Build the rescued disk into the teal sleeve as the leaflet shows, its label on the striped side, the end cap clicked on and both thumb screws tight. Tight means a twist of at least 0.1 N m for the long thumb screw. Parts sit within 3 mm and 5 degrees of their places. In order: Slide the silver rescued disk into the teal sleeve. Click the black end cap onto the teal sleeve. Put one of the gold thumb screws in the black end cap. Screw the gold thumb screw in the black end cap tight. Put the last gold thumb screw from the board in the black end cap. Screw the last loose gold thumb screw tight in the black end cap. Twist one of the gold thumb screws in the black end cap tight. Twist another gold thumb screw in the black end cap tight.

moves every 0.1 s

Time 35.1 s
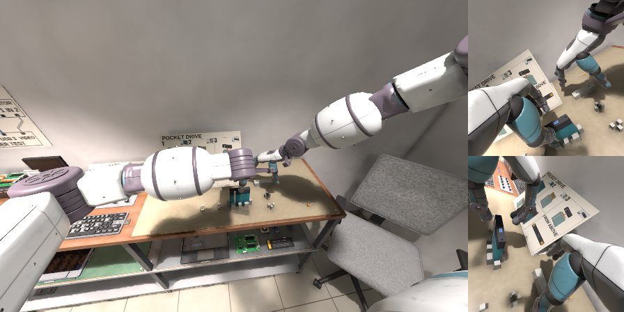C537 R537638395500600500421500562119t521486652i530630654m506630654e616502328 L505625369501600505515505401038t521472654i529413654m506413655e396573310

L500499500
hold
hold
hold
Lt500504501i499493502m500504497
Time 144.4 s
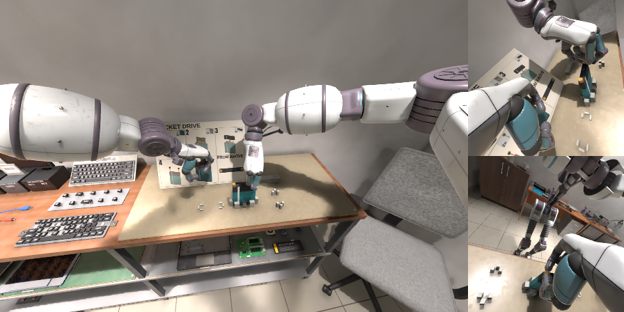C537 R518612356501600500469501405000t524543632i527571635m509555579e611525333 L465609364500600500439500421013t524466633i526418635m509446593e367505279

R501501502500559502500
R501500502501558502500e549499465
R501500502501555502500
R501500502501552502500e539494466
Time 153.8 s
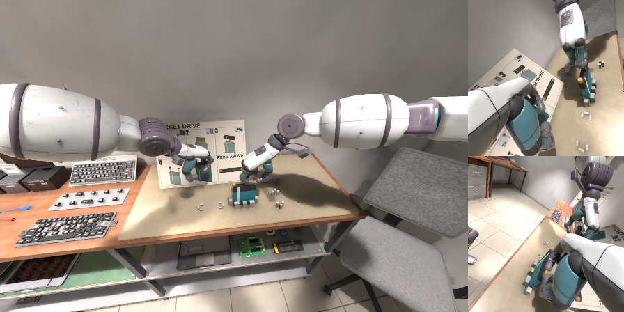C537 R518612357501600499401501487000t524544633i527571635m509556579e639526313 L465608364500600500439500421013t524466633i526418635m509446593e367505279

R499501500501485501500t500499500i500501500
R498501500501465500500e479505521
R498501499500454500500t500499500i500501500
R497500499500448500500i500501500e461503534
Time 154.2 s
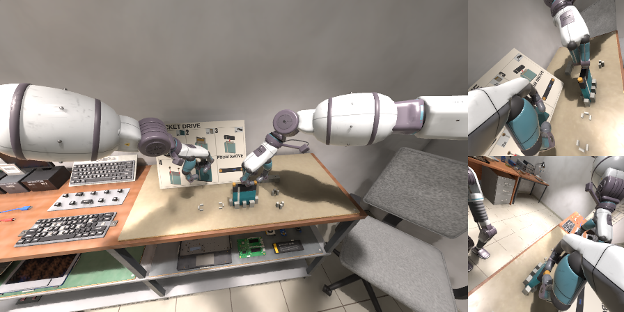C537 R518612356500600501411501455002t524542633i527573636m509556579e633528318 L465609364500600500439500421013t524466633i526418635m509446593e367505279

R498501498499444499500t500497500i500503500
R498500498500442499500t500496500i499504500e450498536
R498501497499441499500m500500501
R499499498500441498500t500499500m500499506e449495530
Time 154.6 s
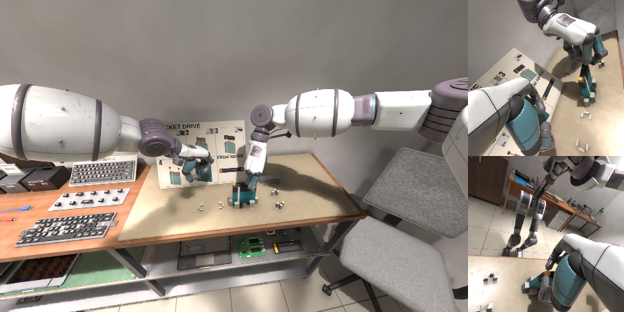C537 R518612356499600501469500405007t524538633i526577636m509556579e616529331 L465609364500600500439500421013t524466633i526418635m509446593e368505279

R499500498500441498500m500500507e453494525
R500500498500441498500m500500507e455491521
R500499497500441498500m500500507
R501500497501441498500m499499506e468491512
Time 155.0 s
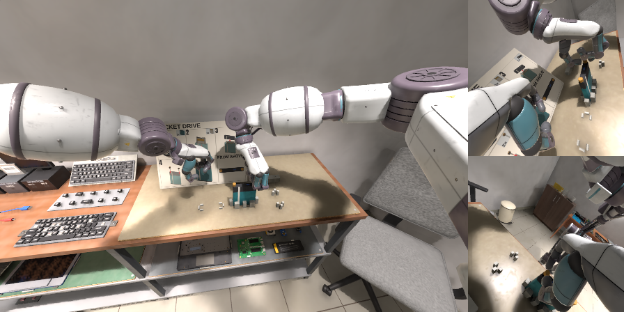C537 R519612355498600500548501412007t524538633i526577636m509555589e600527339 L465609364500600500439500421013t524466633i526418635m509446593e368505279

R502500499501442498500e476489508
R502500500501449498500m500500502
R501500499501460499500e493491501
R501499499501476499500
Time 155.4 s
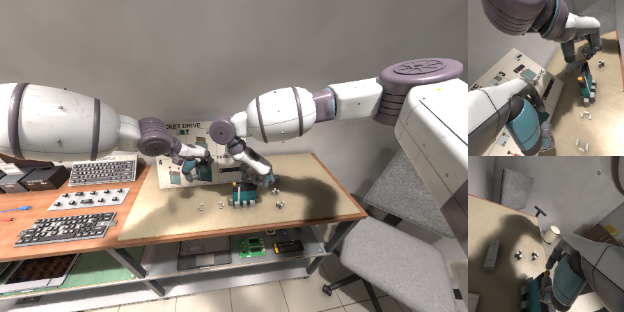C537 R519612355499600500591501458007t524538633i526577636m509554592e595523341 L465608364500600500439500421013t524466633i526418635m509446593e368504279

R501499500501489499500
hold
hold
R499499500
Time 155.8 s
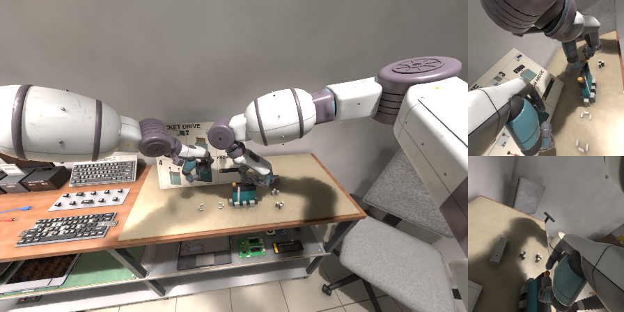C537 R519613355500600500596500472007t524538633i526577636m509554593e594523341 L465609364500600500439500421013t524466633i526418635m509446593e368505279

hold
hold
hold
R500500499
hold
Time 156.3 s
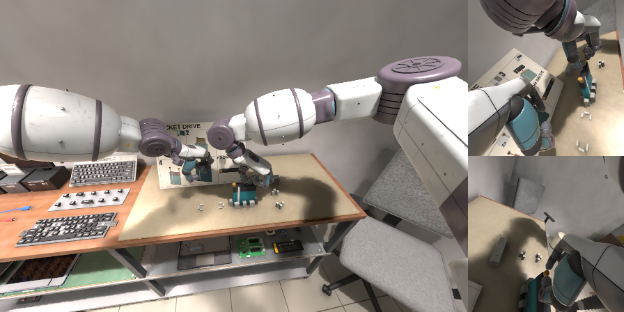C537 R519612355500600501596500472007t524538633i526577636m509554593e594523341 L465609364500600500439500421013t524466633i526418635m509446593e368505279

hold
Rt500501500i500499499
Rt500504500i500495499
Rt500505500
Ri500495500
Rt500499500i500499500
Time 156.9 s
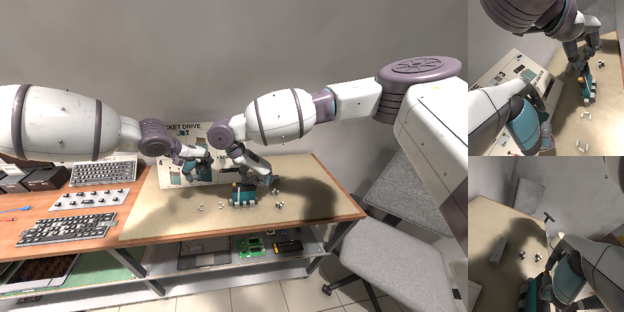C537 R519612355500600501596500472001t524542633i527572635m509554593e594523341 L465609364500600500439500421013t524466633i526418635m509446593e368505279

Rt501501499i501498499m500500499
Rt501505497i501495497m500499496
Rt501508496i501493496
R500500501500501500500t501507497m500500496
R500500501500508500500t501508497i501493497m500500496
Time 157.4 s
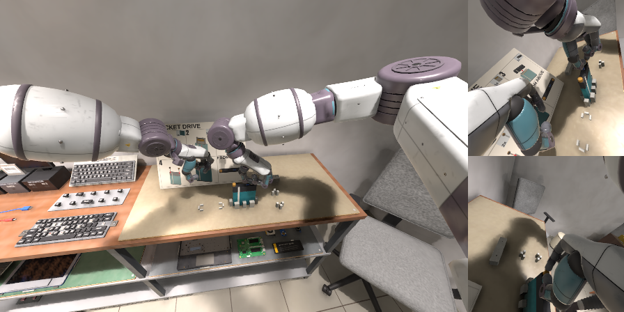C537 R519613355500600501596500472000t524543632i527571634m509554588e594523341 L465609364500600500439500421013t524466633i526418635m509446593e368505279

R499499500500519500500m500500496
R499500501500534500500m500500496e504507500
R498500501500548500500i501492497m500500496e509507498
R498500502499556501500t502508497m500500496e516508495
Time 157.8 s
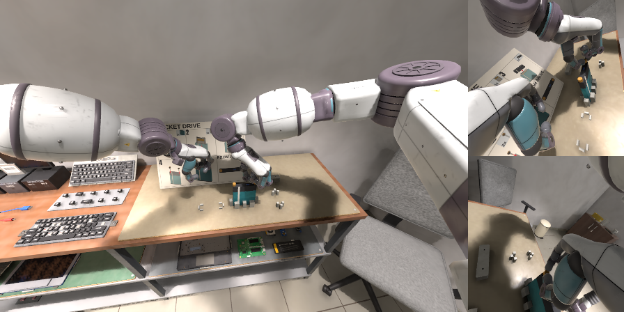C537 R519612354501600501575500434000t524544632i527571635m509554583e595524341 L465609364500600500439500421013t524466633i526418635m509446593e368505279

R498500502499558501500
R499500502499558501500m500501497e532508487
R500500502500558501500
R500500503500559501500e544505478
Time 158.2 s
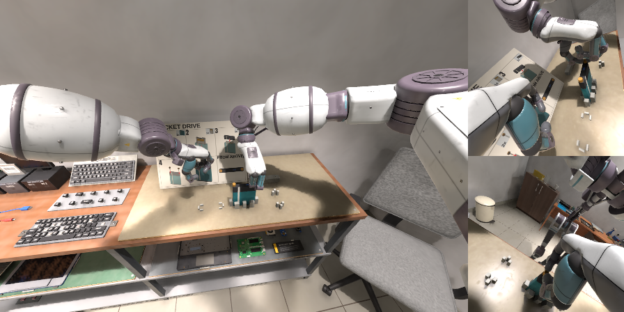C537 R518612355501600501505501400000t524544632i527571635m509555579e606528336 L465609364500600500439500421013t524466633i526418635m509446593e367505279

R500501502500559502500
R501500502500558502500e551502468
R502500502500558502500
R501500502500556502500e548497463
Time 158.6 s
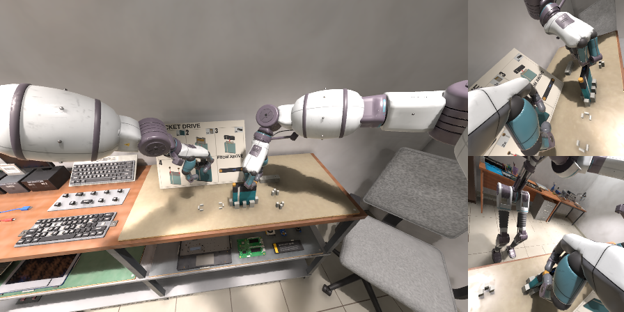C537 R518612356502600500431502428000t524544632i527570635m509555579e625529325 L465609364500600500439500421013t524466633i526418635m509446593e367505279

R502501501501554502500
R501500501501548502500e534493468
R501500501501539502500
R500500500501522502500t501504499i501496498
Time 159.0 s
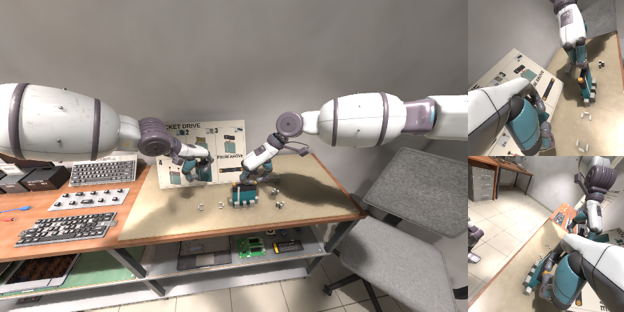C537 R518612357501600499401501487000t524544632i527570635m509555579e638526313 L465608364500600500439500421013t524466633i526418635m509446593e367505279

R500501499501498501500t500501500i500499500
R499501500501476501500t500499500i500501500
R498501500500460500500e478507523
R497501499500452500500t500499499i500501499e465504532
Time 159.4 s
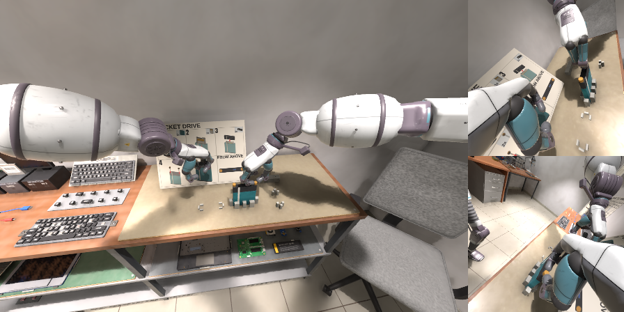C537 R518612356500600500406500465001t524542633i527572636m509555579e635528316 L465609364500600500439500421013t524466633i526418635m509446593e367505279

R497501498500446500500t500499500
R498500498500443499500t500495500i499504500e453500536
R499501498499441499500e448497536
R499499498500441498500
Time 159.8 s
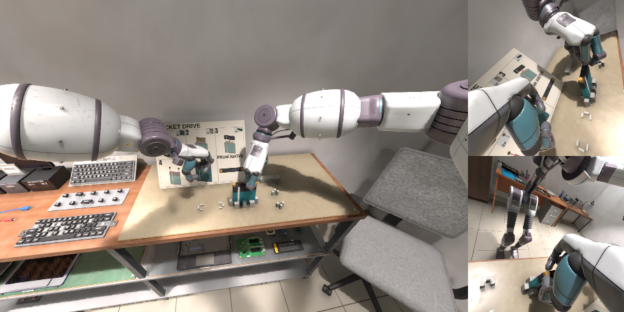C537 R518612356499600501449500414005t524539633i527575635m509555579e618529329 L465609364500600500439500421013t524466633i526418635m509446593e368505279

R499501498500441498500t501500500i500502500m500499505e450495528
R500499498500442498500m500500507
R501499498500442498500m500500507e457490519
R501500498501441498500t500501501m500500508
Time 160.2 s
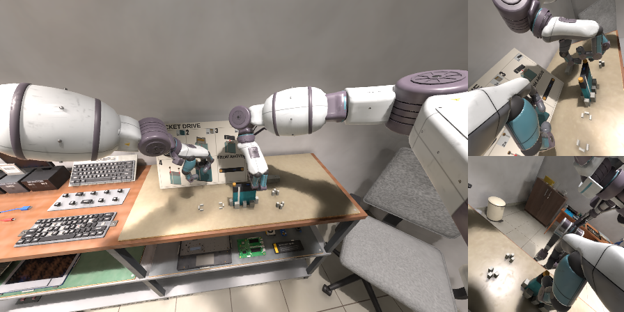C537 R518612355498600500527500404007t524538633i526577635m509554585e602527338 L465609364500600500439500421013t524466633i526418635m509446593e368505279

R501500499501441498500m500500507e472488510
R502500499501444498500
R502499500501454498500e487488503
R501499499502466498500t500502500i500498500e490484501
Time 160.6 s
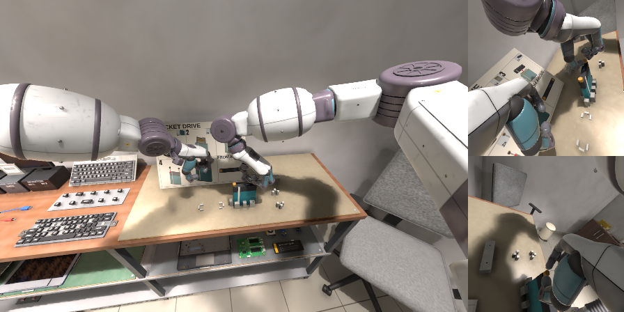C537 R519612355499600499590501457007t524539633i526577635m509554592e595524341 L465609364500600500439500421013t524466633i526418635m509446593e368505279

R501499500502482499500t500505500i500495500
R500500500501493499500
Rt500504500i501495500
Rt500500499i500499499
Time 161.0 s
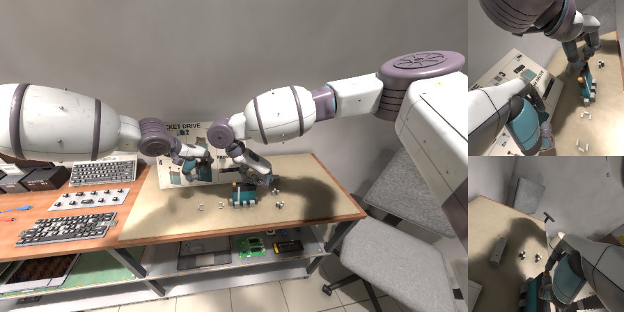C537 R519612355500600500596500472001t524543634i527573636m509554592e593520341 L465609364500600500439500421013t524466633i526418635m509446593e368505279

Rt501502498i501497498m500500498
Rt501506496i501494496m500499496
Rt501507496i501493496
R500500500500503500500t500508497i501492497m500500496
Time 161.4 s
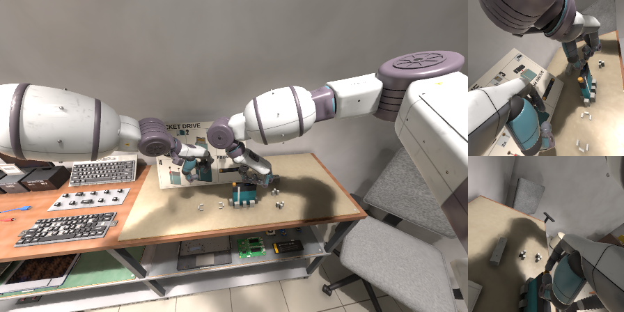C537 R519612355500600500596500472000t525544632i527571634m509554589e593521341 L465609364500600500439500421013t524466633i526418635m509446593e368505279

R500500500500512500500m500500496e501501500
R499500500500525500500m500500496
R499500501500540501500t501508497m500500496e505506499
R498501501500551501500m500500496
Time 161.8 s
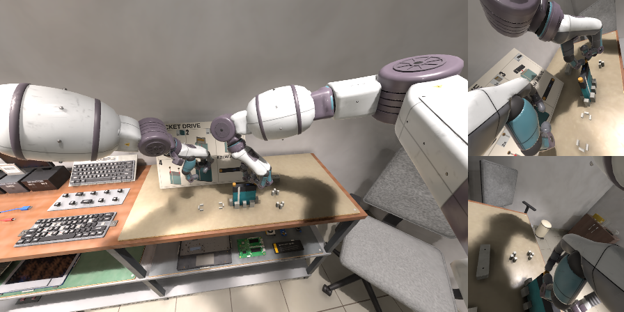C537 R519612355500600501577501436000t523544632i527571635m509554583e594522341 L465609364500600500439500421013t524466633i526418635m509446593e368505279

R498500502500557501500e519509494
R499501502499558501500t502507497m500501497e528510490
R499500502499558501500e534507486
R499500502499558501500
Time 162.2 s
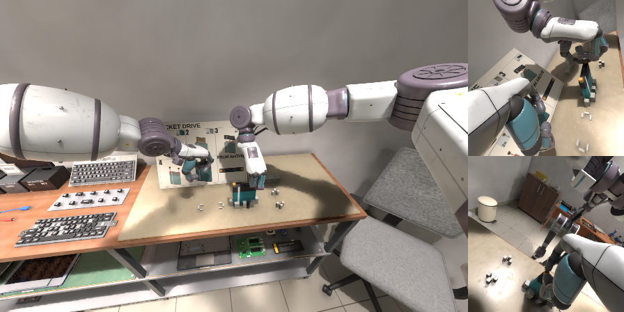C537 R518612355501600501507501400000t524544632i527571635m509555580e603525337 L465609364500600500439500421013t524466633i526418635m509446593e367505279

R499501502500559501500m500501499e545506477
R500501503500559502500e550503471
R501500502500558502500
R501501502500557502500e551503464
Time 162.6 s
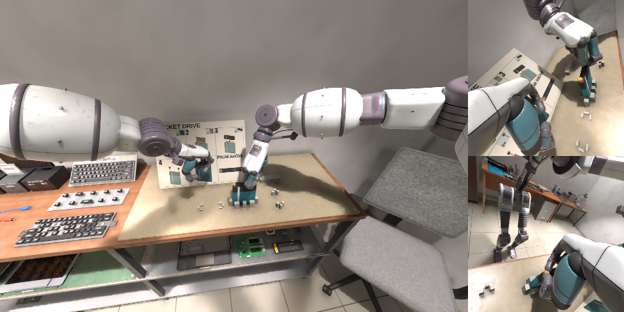C537 R518612356502600500432501427000t524544632i527571635m509556579e621527327 L465609364500600500439500421013t524466633i526418635m509446593e367505279

R501500502501555502500e545497464
R501500501501552502500
R501500500501544502500
R501500500501534502500t502507497i501494497e526502475
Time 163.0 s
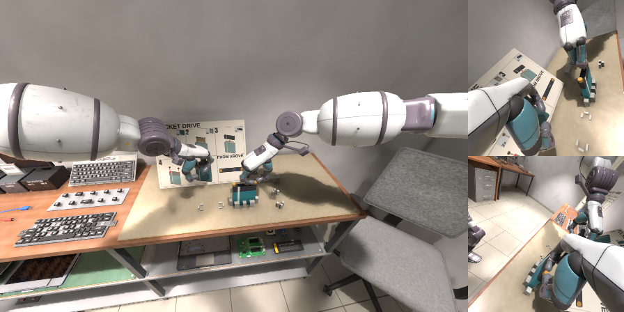C537 R518611357501600499401501485000t524544632i527571635m509556579e636525315 L465608364500600500439500421013t524466633i526418635m509446593e367505279

R500500500501512501500t501503499i501498499
R499500500501489501500t500499500i500501500
R498501500501469501500
R498501500500456500500t500499500e474508526
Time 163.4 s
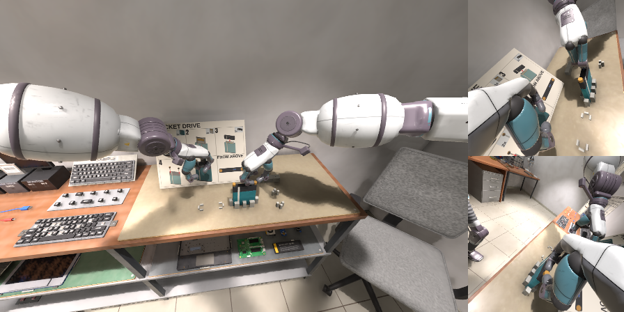C537 R518612356500600500406500466001t524542633i527572635m509556579e637528315 L465608364500600500439500421013t524466633i526418635m509446593e367505279

R498501499500448500500t500499500i500501500
R498500499500444499500t500498500i500502500e455503537
R498501497500442499500t500496500i499504500e450500537
R498499498500441499500e449497534
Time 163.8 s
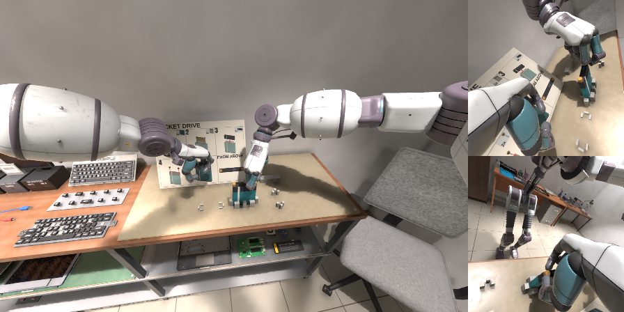C537 R518612355499600501456500410006t524539633i527575635m509556579e621530327 L465609364500600500439500421013t524466633i526418635m509446593e367505279

R499499498500441498500t500499500i499503500m500499503e449494530
R500501497500441498500m500499508e452495526
R501500498500441498500i500501500m500498509e456491521
R501500498500440498500m500500509
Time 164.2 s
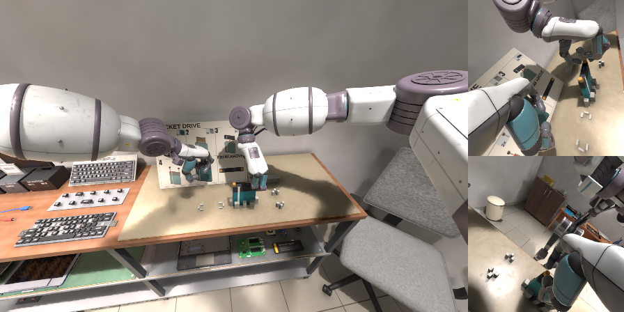C537 R519612355498600500535501406006t524539633i526577635m509554588e604528337 L465609364500600500439500421013t524466633i526418635m509446593e368505279

R501499499501440498500t500500501e469490512
R502500498501441498500m500501504
R502499499501447498500e482487505
R502500499501458498500e485479502
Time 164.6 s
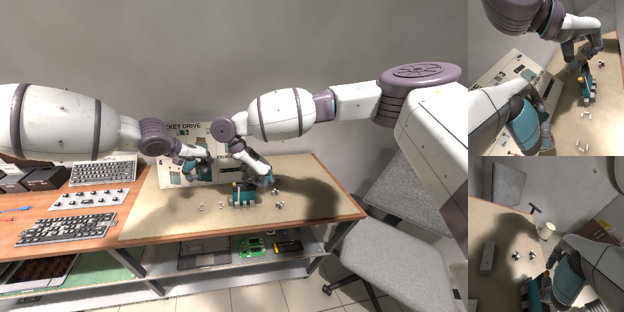C537 R519612355499600499590501457007t524539633i526578635m509555593e595525341 L465609364500600500439500421013t524466633i526418635m509446593e368505279

R501499500502473498500e488475500
R501498500501487499500
R500500500
hold
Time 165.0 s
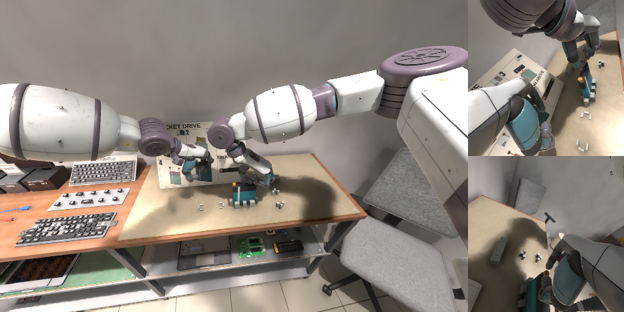C537 R519612355500600500596500474007t524539633i526578635m509555593e593519341 L465609364500600500439500421013t524466633i526418635m509446593e368505279

hold
hold
hold
Rt500504500i500497500
Rt500505500i500495500
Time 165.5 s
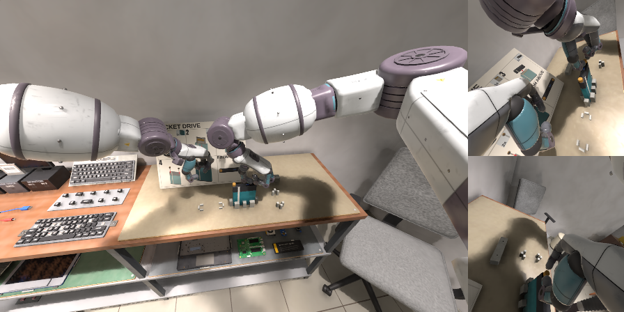C537 R519612355500600500596500473006t524540634i526577635m509555593e592519341 L465609364500600500439500421013t524466633i526418635m509446593e368505279

hold
Rt501499500i501495500
Ri501495500
Rt501504498i501496498m500500499
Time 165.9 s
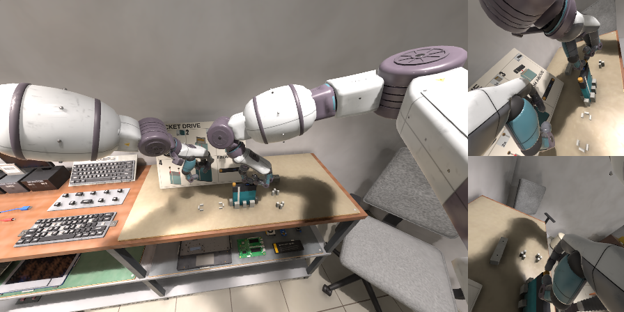C537 R519612355500600500596500473002t524541634i527571636m509555593e592519341 L465609364500600500439500421013t524466633i526418635m509446593e368505279

Rt501510495i501493495m500499496
Rt501515493i502490493
R500500500500506500500t501513494m500500496
R500500500500517500500t501513494i502488494m500500496e500500500
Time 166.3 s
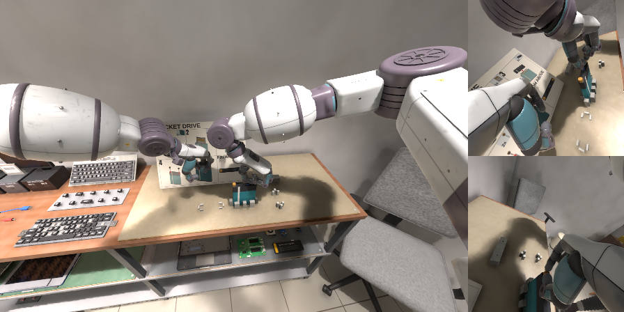C537 R519612355500600500596500471000t524544632i527571635m509554589e592519341 L465609364500600500439500421013t524466633i526418635m509446593e368505279

R499500500500532500500t502513494m500500496
R498500501500547500500m500500496e507508499
R498500502500554500500m500500496
R498500502500554501500e522509493
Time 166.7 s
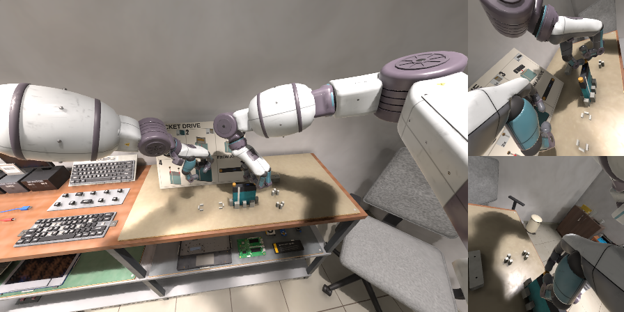C537 R519612355501600501565500424000t523544632i527571635m509554583e595521340 L465609364500600500439500421013t524466633i526418635m509446593e368505279

R499500502500546501500m500500496
R499500501500536501500
R499500501499527501500e517503493
R499500501499523501500m500502499
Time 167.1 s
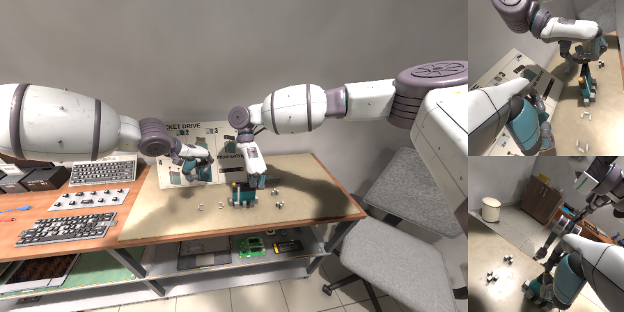C537 R518612355501600501517500401000t523544632i527571635m509554579e603524337 L465609364500600500439500421013t524466633i526418635m509446593e367505279

R499500501500522501500
R500500501500522501500
R500501501500521501500e518503491
R500501501500521501500
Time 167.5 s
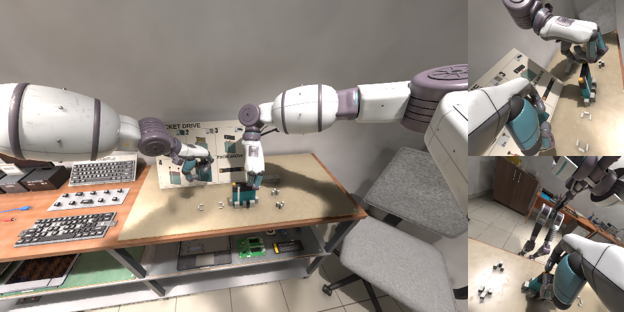C537 R518611355501600500490500401000t523544632i527571635m509556579e610525334 L465608364500600500439500421013t524466633i526418635m509446593e367505279

R500500501500521501500e517498490
R500500501500522500500
R499500501500518500500
R500500500500513501500
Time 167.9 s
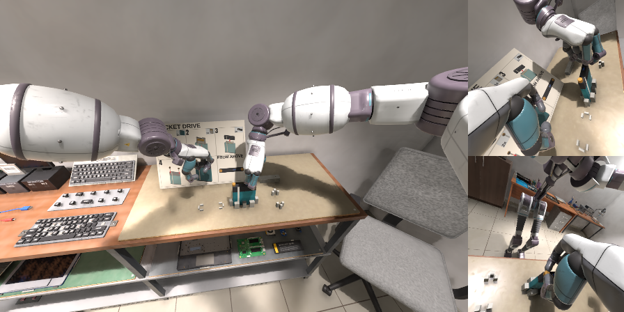C537 R518612356501600500461500408000t522544632i527571635m509556579e616525331 L465609364500600500439500421013t524466633i526418635m509446593e367505279

R500500500500500500500
hold
hold
Rt505512494
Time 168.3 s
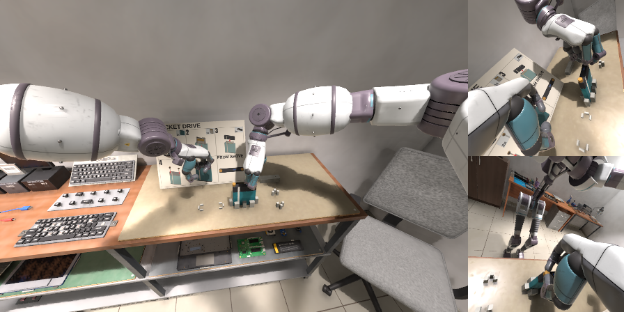C537 R518612356501600500459500409000t522544633i527571635m509556579e616526330 L465609364500600500439500421013t524466633i526418635m509446593e368505279

hold
hold
Lt500501502i499497504
Lt500510512i497486515
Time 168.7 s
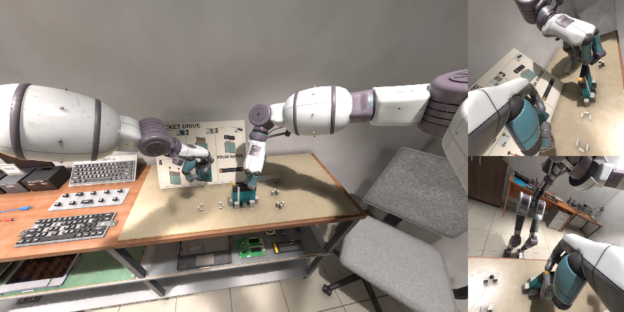C537 R518612356501600500459500409000t522544633i527571635m509556579e616526331 L465609364500600500439500421014t524466634i525417636m509446593e367505279

Lt501528519i496468519
Lt501536516i498464512
Lt498534506i499473502
Lt497521499i500486498
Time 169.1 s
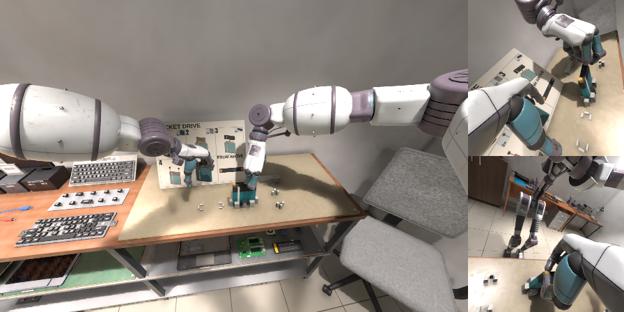C537 R518612356501600500459500409000t522544633i527571635m509556579e616526331 L465609364500600500439500421065t525499654i522381655m509446593e368505279

Lt497510498i500493499
hold
hold
Rt505511495i502489494
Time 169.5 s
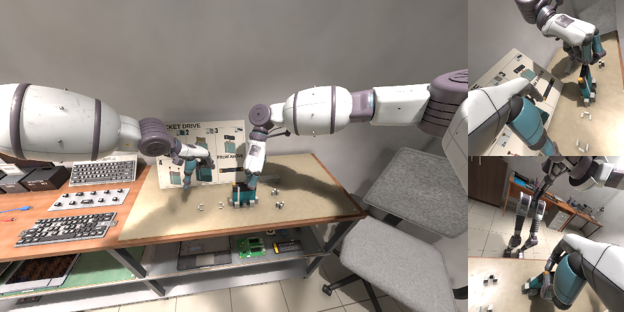C537 R518612356501600500459500409000t522543633i527571635m509556579e616526331 L465609364500600500439500421085t521514652i522372653m509446593e368505279

Rt502505498i501495497
Rt500499500i500500501
Ri500501500
Rt500499500
Ri500501499
Rt501498500i500502500
Rt501494500i499507500m500499502
Rt502491500i499510500m500499507
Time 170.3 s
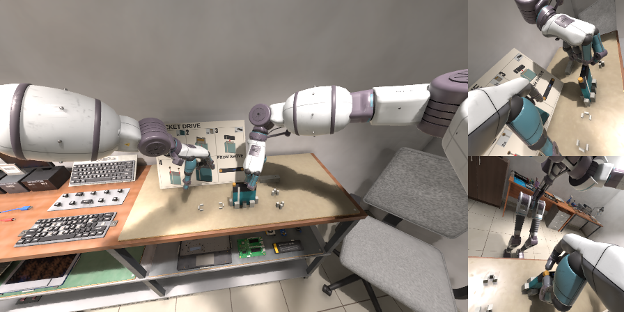C537 R518612356501600500459500409007t523538633i526577635m509556580e616526331 L465609364500600500439500421085t521514652i522372653m509446593e368505279

Rt501494500i499507500m500500507
Rt501498500m500500507
Rm499500506
Rm499499506
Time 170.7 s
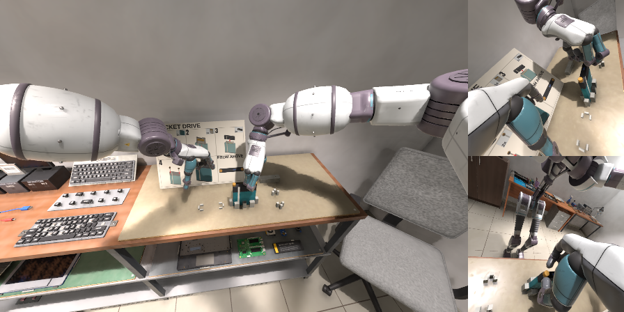C537 R518612356501600500459500409013t524535633i526582635m508555590e616526331 L465609364500600500439500421085t521514652i522372653m509446593e368505279

R500498500m500499504
R500495500
R500490500
R500485500e499491499
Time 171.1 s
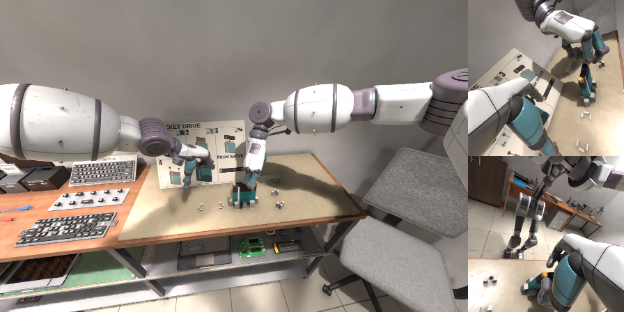C537 R518609356501600500459500409013t524535633i526582635m509554593e616525330 L465609364500600500439500421085t521514652i522372653m509446593e368505279

R501482500501499502500
R503481500502497504500
R507485499504494510500
R510490499506492517500 Li500501500
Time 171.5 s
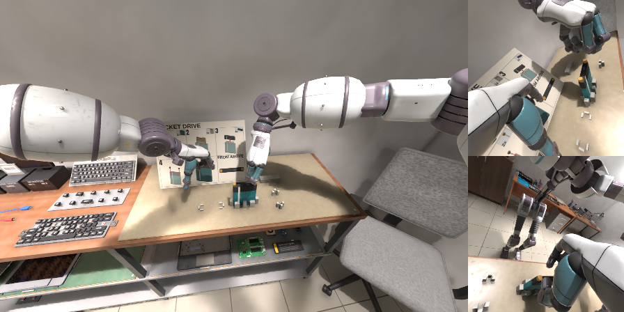C537 R519602356491600504464501407013t524535633i526582635m509554593e621523327 L465609364500600500439500421085t521514652i522372653m509446593e368505279

R515496500508489525500e539518473 L505499499500497500500t500496501i500504501
R518500500509486530500e544523467 L513497498500493500500t500493501i500506501
R519505500508485534500e541528466 L527494496500486500500t500490501i500506500e507511511
R519512500506485535500e534532470 L540492494500478501500t500490500i500506499e513517521
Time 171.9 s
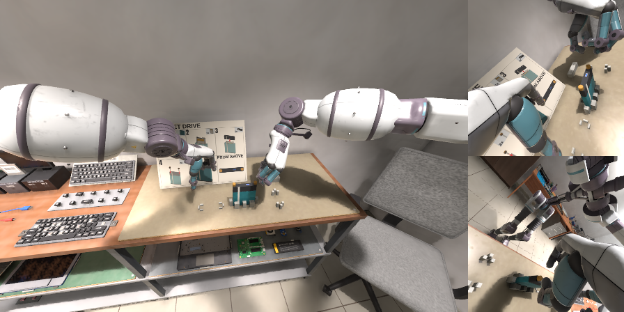C537 R524602356450586509482500402013t524535633i526582635m509554593e636532316 L471607363501600499450500413068t522504653i522386657m509446593e369506282

R518521503505485535500e525532476 L551488493500471501500t500490500i500503498e530509532
R516531504503485534500e514532486 L559486493501467501500t500490500i500502498e548497541
R513530503502488527500e505528494 L552489493501472500500t500490500i500504499e550494537
R508520502501493516500e501519498 L535494495501482500500t500489500i500507500
